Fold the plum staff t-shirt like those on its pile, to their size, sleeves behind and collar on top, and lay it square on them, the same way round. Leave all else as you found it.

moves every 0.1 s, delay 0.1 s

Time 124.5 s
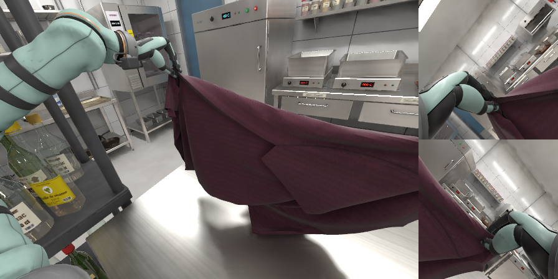C530 R579546294533584542552446566000t513537602i517549605m505548605e610550222 L477518364537580548450561438000t513472606i518460605m503459606e391530295 E538520

R500499498
hold
hold
hold
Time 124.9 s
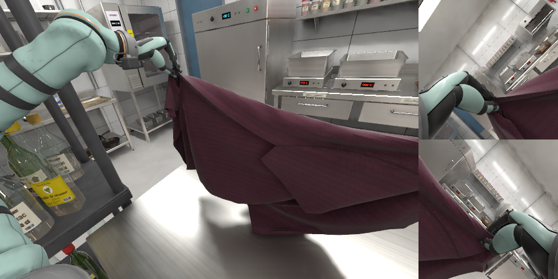C530 R579547294533584542552446566000t513537602i517549605m505548605e610551222 L477518364537580548450561438000t513472606i518460605m503459606e391530295 E538520

hold
hold
hold
hold
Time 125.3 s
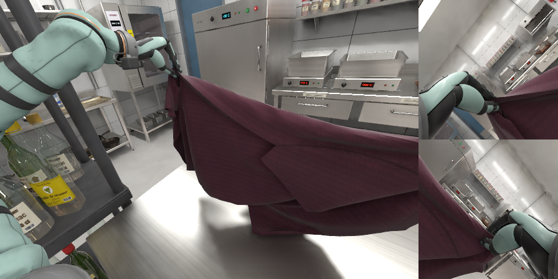C530 R579547294533584542552446566000t513537602i517549605m505548605e610550222 L477518364537579548450561438000t513472606i518460605m503459606e391530295 E538520

B499500500
B494500500
B486500500
B477500500
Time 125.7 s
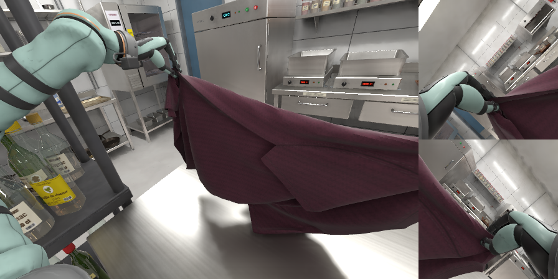C530 R579547294533585542552447566000t513537602i517549605m505548605e610550221 L476518364536580548450560438000t513472606i518460605m503459606e390530294 E538520

B468500500
B461500500
B454500500
B448500499
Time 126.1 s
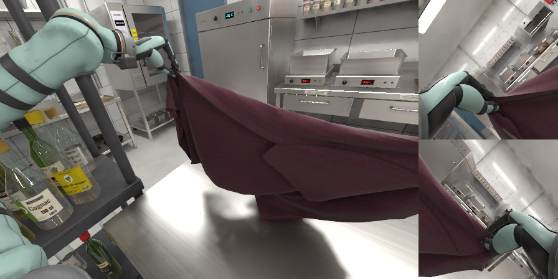C530 R579546293533584542552446566000t513537602i517549605m505548605e611550223 L476518364537579548450561438000t513472606i518459605m503459606e392530296 E538520

B443500499
B439500500
B435500500
B432500500
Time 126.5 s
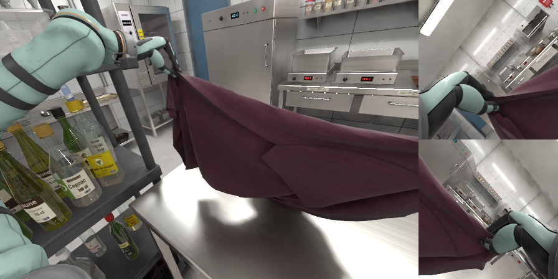C530 R579547293533584542552446566000t513537602i517549605m505548605e612550224 L476518364537580548450561438000t513472606i518459605m503459606e392530297 E538520

B431500500
B432500500
B432500499
B434500499
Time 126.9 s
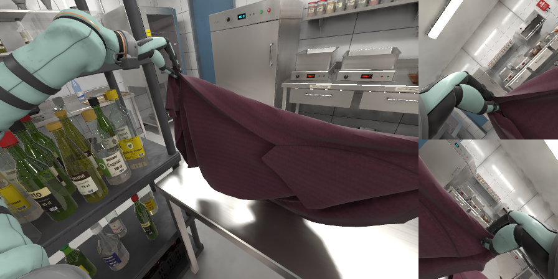C530 R579547294533584542552446566000t513537602i517549605m505548605e612551225 L477518364537579548450561438000t513472606i518459605m503459606e393530298 E538520

B438500500
B442500500
B447500500
B453500500
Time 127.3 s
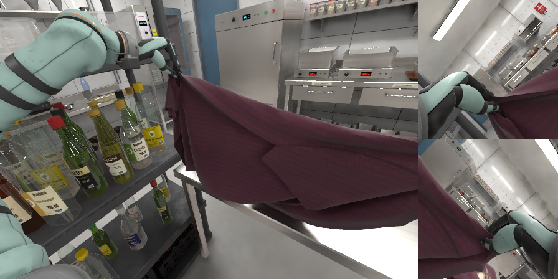C530 R579547294533584542552446566000t513537602i517549605m505548605e612551225 L477518364537579548450561438000t513472606i518459605m503459606e393530298 E538520

B460500500
B468500500
B475500500
B483500500
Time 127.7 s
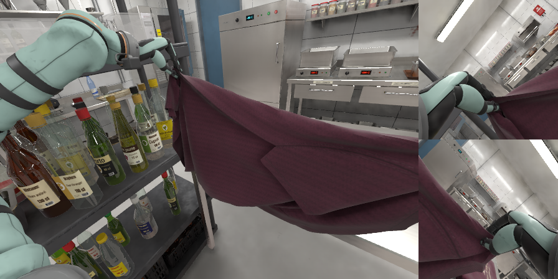C530 R579547294533584542552446566000t513537602i517549605m505548605e611551224 L477518365537579548450561438000t513472606i518459605m503459606e393531298 E538520

B492500500
hold
hold
hold
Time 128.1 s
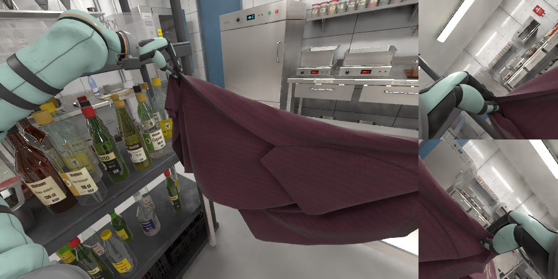C530 R579547294533584542552446566000t513537602i517549605m505548605e610551222 L477518365537580548450561438000t513472606i518459605m503459606e391530296 E538520

hold
hold
L499497497
hold
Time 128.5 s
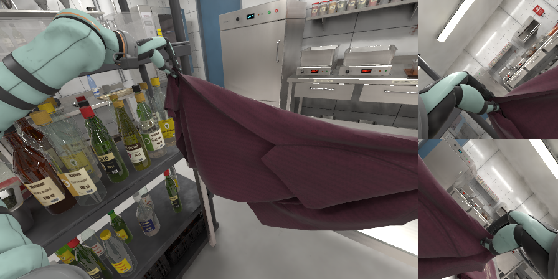C530 R579546294533584542552446566000t513537602i517549605m505548605e610550222 L477518364537579548450561438000t513472606i518459605m503459606e391530295 E538520

hold
hold
hold
hold
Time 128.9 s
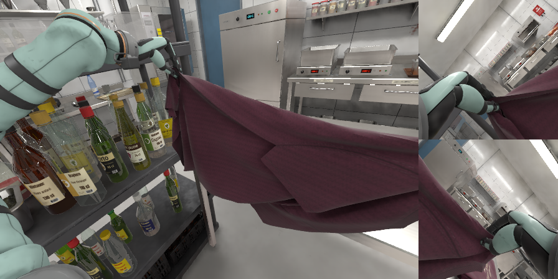C530 R579547294533584542552446566000t513537602i517549605m505548605e610551221 L477518364537580548450561438000t513472606i518459605m503459606e391530295 E538520

hold
Lt500490498
Li500503499
Lt500491498i500502499m500503499
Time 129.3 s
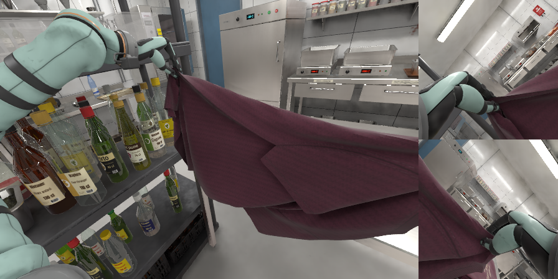C530 R579547294533584542552446566000t513537602i517549605m505548605e610550222 L477518364537579548450561438000t513472606i518459605m503459606e391530295 E538520

hold
Li499503499
hold
hold
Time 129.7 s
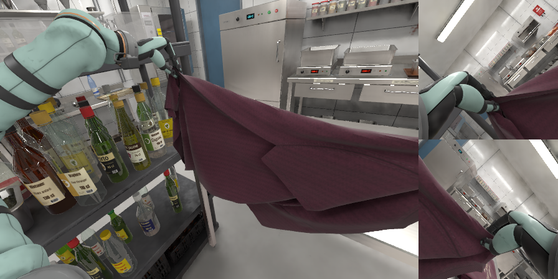C530 R579547294533584542552446566000t513537602i517549605m505548605e610551222 L477518364537579548450561438000t513472606i518459605m503459606e391530295 E538520

hold
R497505501499499501500
R494512505498498502500
R493517508497498502500
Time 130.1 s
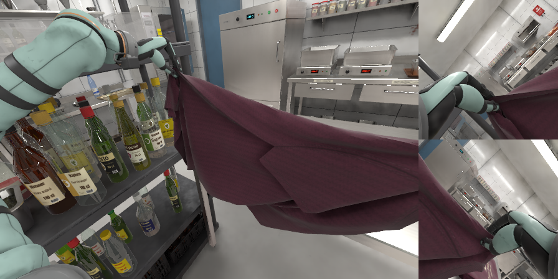C530 R578549295532585542552448567000t513537602i517549605m505548605e610551222 L477518364537579548450561438000t513471606i518459605m503459606e391530295 E538520

R492520509496498502500
R490523510496497502500
R489525511496496503500
R490527512496496503500
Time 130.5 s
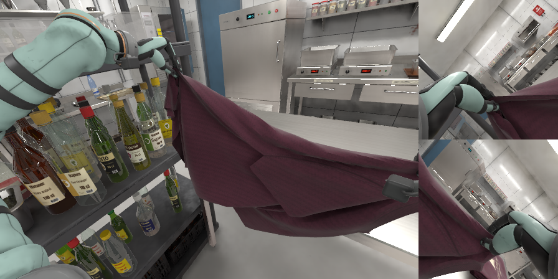C530 R574559300527589538551453572000t513537602i517549605m505548605e608557226 L477518364537580548450561438000t513471606i518459605m503459606e391530295 E538520

R490527512496497503500
R489527512495497503500
R488527513495496504500e490522510 L500498498
R488525513496496504500
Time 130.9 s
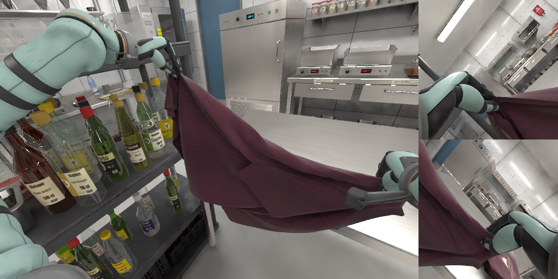C530 R569572306521592532549462578000t513537602i517549605m505548605e605565230 L477518364537580548450561438000t513471606i518459605m503459606e391530295 E538520

R489524512496496503500
R490523510496497502500
R490521509497497502500
R492518508497497502500
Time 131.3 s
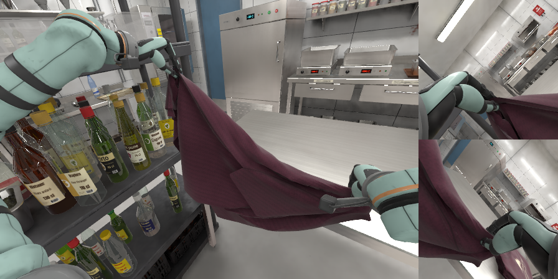C530 R564584312516595526546469583000t513537602i517549605m505548605e601572234 L477518364537580548450561438000t513471606i518459605m503459606e391530295 E538520

R494514506498498502500
R497507502499499502500
R499501499
hold
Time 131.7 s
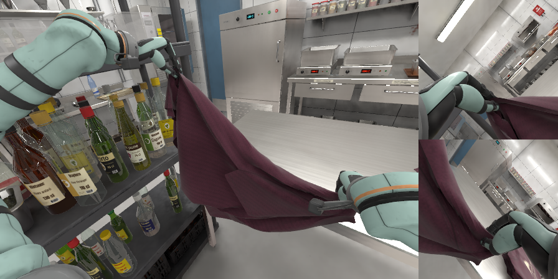C530 R562589314512596524545473585000t513537602i517549605m505548605e598576236 L477518364537580548450561438000t513471606i518459605m503459606e391530295 E538520

hold
hold
hold
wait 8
R501489497502501499500 L500506498t500488497i500505498m500504498
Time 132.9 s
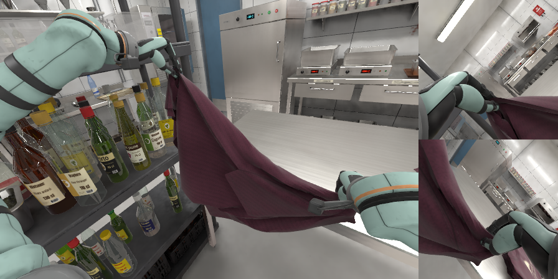C530 R562589314512596524545473585000t513537602i517549605m505548605e598576236 L477518364537579548450561438000t513471606i518459605m503459606e391530295 E538520

R501480496504501498500 L500514499t502477492i498512495m501508496
R500475494505501497500 L500518499499501500500t503466484i497519490m502512493
R501474494506502497500 L501520498t505459477i494524486m502515491
R502472495506502496500 L503522498499502501500i493522487
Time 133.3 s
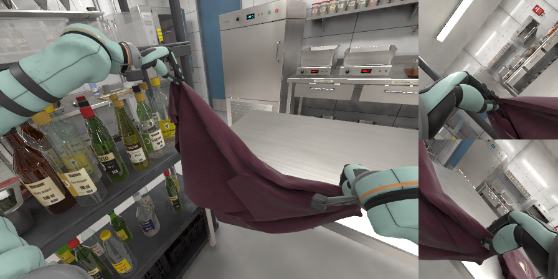C530 R562582313515595528545468583000t513537602i517549605m505548605e599573236 L477524365537580548450560438000t513470606i521460605m503460606e389530292 E538520

R502470495506502496500 L503524499i495524486
R501467495506502496500 L503525498499502501500
R500466494507502496500 L503526497499502501500i495524485
R499464494507502496500 L503527497499502501500
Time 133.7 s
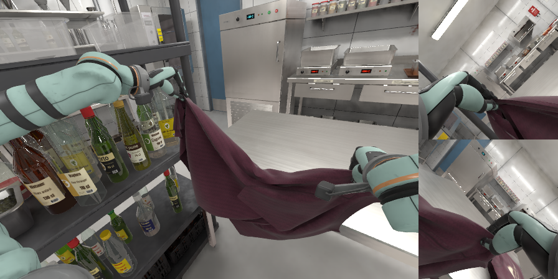C530 R563569312522591536546458578000t513537602i517549605m505548605e599567237 L478536364537581546448559439000t512470606i518460605m503461606e388529290 E538520

R498462494507502496500 L504526496499503501500
R498461495508502495500 L505526496499503501500
R498460496508502495500 L506525496498503501500
R498459496508502495500 L507524496498503501500
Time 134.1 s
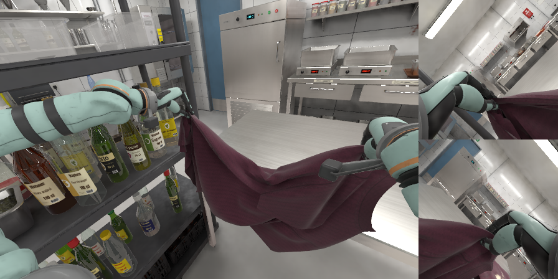C530 R562553311529584546544446572000t513537602i517549605m505548605e598558239 L480548364538582543444557440000t512469606i519459605m503461606e388529289 E538520

R497459497508502495500 L508523495499503501500
R496459497507502495500 L509523494499504502500
R495458496507502495500 L510523492498504502500
R495458496508502495500 L513522491498505502500
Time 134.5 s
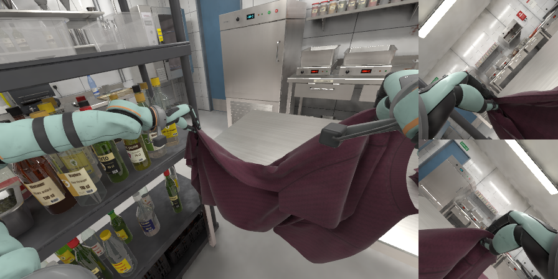C530 R561535310536576553542435564000t513537602i517549605m505548605e596548241 L483560362538584539440555442000t513469606i519459605m503461606e389530292 E538520

R494458497508502495500 L515521490498505502500
R494458499508501495500 L516520488498505502500
R493460500507501495500 L516520487498506502500
R493462499507501496500 L517519487498506503500
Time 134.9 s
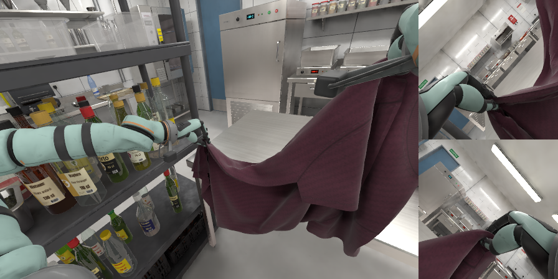C530 R559517311543567560538426555000t513537602i517549605m505548605e591539242 L489570358539586534435551445000t513469606i519459605m503461606e391532297 E538520

R492462499507501496500e489479500 L518517486499506503500
R492464499506501496500e488477499 L518515486499506502500
R492465499506501496500 L518513486498506502500
R493467499506501496500 L517512486498506502500
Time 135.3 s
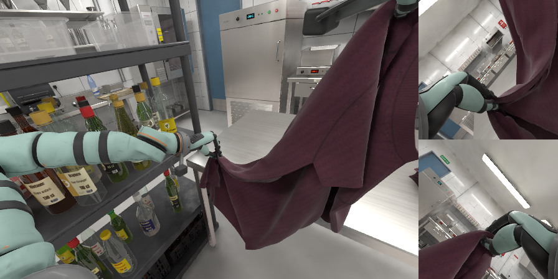C530 R556500311548559565535419547000t513537602i517549605m505548605e585528243 L497579352538588528428547450000t513469606i519459605m503461606e395535303 E538520

R494470500505501496500 L516511486499506502500
R494472500505501496500 L516509486499506502500
R494474500505500497500 L516507487499505502500
R495477500504500497500 L514507489499504502500
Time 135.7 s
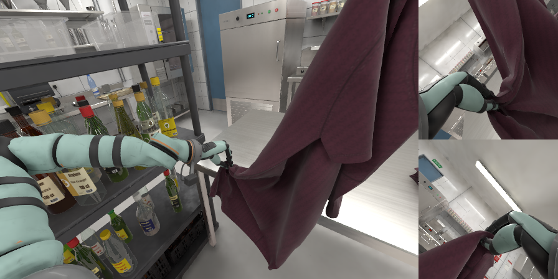C530 R553488312552552568531415542000t513537602i517549605m505548605e580521242 L503584347538590523423544455000t513469606i519459605m503461606e399537309 E538520

R495480499504500497500 L512506490499504502500
R497488498 L507502493
hold
R500498497
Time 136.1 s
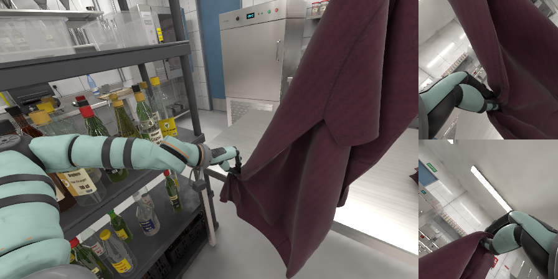C530 R551479313554546570528411537000t513537602i517549605m505548605e577517242 L509587343536591519419541459000t513469606i519459605m503461606e402540313 E538520

hold
R500498498
hold
hold
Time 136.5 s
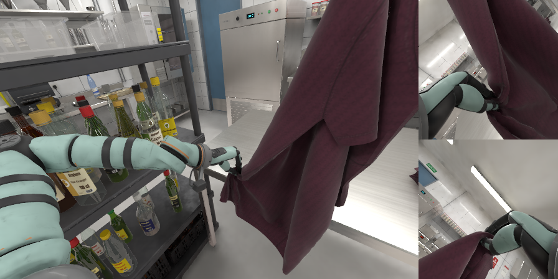C530 R551479313554546570527411536000t513537602i517549605m505548605e577517242 L509587343536591519419541459000t513469606i519459605m503461606e402540313 E538520

Lt504468484i497517491m501506495
Lt501490495i499499498m500491500
Lt500508499i499485501m500480502
Lt500512499i499483501m499485500
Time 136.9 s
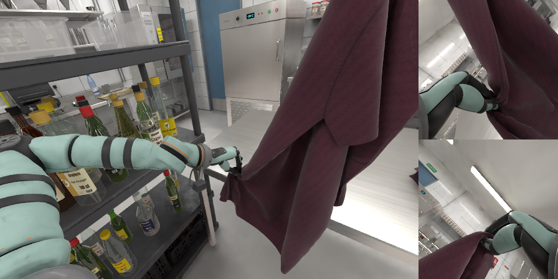C530 R551479313554546570527411536000t513537602i517549605m505548605e577517242 L509587343536591519419541459000t513469605i518457605m504458605e402540313 E538520

Lt500515500i499483500m499486499
Lt500508500i500492499m500495498
Li500498499
hold
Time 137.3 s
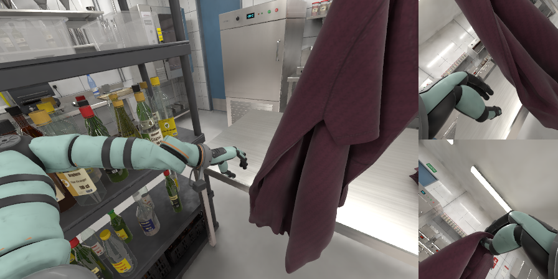C530 R551479313554546570527411536000t513537602i517549605m505548605e577517242 L509587343536591519419541459028t513481604i517440605m503441605e402540313 E538520

Lt500505500i500495500m500494500
Lt500511500i500489500m500489500
Lt500512500i500489500m500488500
hold
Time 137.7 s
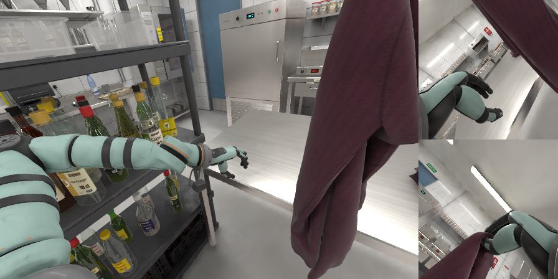C530 R551479313554546570527411536000t513537602i517549605m505548605e577517242 L509587343536591519419541459037t513485605i518435605m504436605e402540313 E538520

Lt500504500
hold
hold
L499499498500501500500
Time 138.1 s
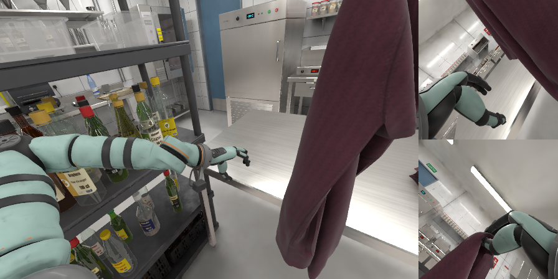C530 R551479313554546570527411536000t513537602i517549605m505548605e577517242 L509587343536591519419541459052t513493605i518429605m504428605e402540313 E538520

L492498500500502500500
L483497502500504500500
L476497503500506501500
L473498504500507501500
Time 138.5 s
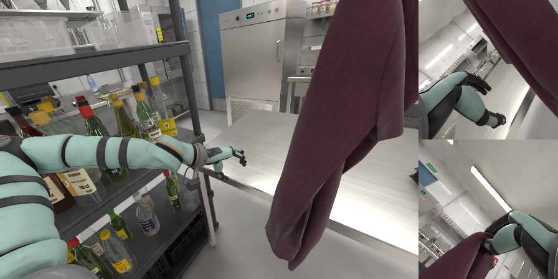C530 R551479313554546570527411536000t513537602i517549605m505548605e577517242 L505587343537591518417541462053t513494605i518428605m504428605e399538309 E538520

L474498505500507500500
L476498505500506500500
L477497505500506500500
L475496505500507500500
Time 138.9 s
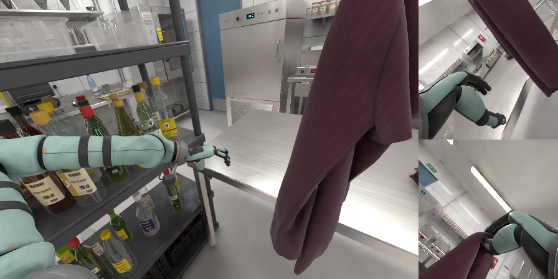C530 R551479313554546570527411536000t513537602i517549605m505548605e577517242 L493587346538591514414541470053t513494605i518428605m504428605e394535302 E538520

L473496505500508500500e488509489
L474495504500507500500
L479496502500506500500
L488498500500504500500
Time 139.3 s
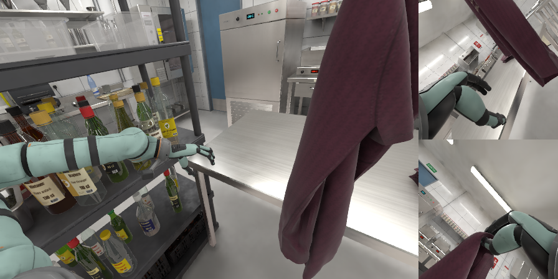C530 R551479313554546570527411536000t513537602i517549605m505548605e577517242 L482586349540591510411541479053t513494605i518428605m504428605e389538296 E538520

hold
hold
hold
hold
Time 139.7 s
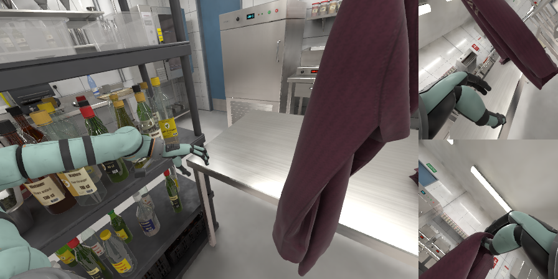C530 R551479313554546570527411536000t513537602i517549605m505548605e577517242 L479586349540591509411541482053t513494605i518428605m504428605e388539295 E538520

E495500
E474504
E443509
E415514
